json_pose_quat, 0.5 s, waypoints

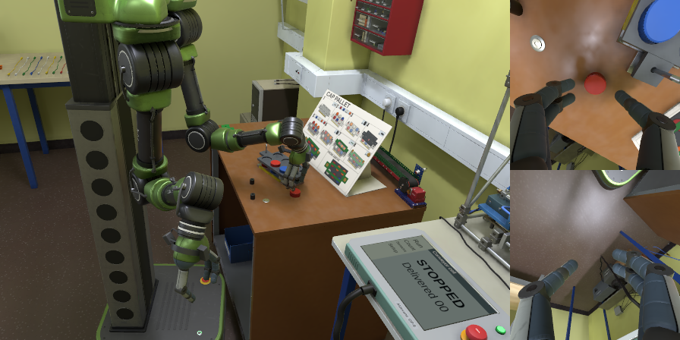R 207 -467 116, 16 0 -99, 55 83 9, 50, tips 0 -34 146, 12 33 146, -12 33 146. L 498 100 54, -2 -3 -100, 63 77 -3, 57, tips 0 38 145, 12 -37 147, -12 -36 146. Base. Camera 294 -1140 826, 4 86 -50, 100 -2 4
{"right": {"position": [0.207, -0.467, 0.116], "rotation": [0.075, 0.291, 0.953, 0.024], "gripper": 0.050, "thumb": [0.000, -0.034, 0.146], "index": [0.012, 0.033, 0.146], "middle": [-0.012, 0.033, 0.146]}, "left": {"position": [0.498, 0.100, 0.054], "rotation": [0.005, -0.336, -0.942, 0.015], "gripper": 0.057, "thumb": [0.000, 0.038, 0.145], "index": [0.012, -0.037, 0.147], "middle": [-0.012, -0.036, 0.146]}, "base": [0.000, 0.000, 0.000]}

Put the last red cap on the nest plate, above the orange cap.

{"right": {"position": [0.207, -0.466, 0.117], "gripper": 0.051}, "left": {"position": [0.499, 0.101, 0.022], "index": [0.012, -0.036, 0.146]}}
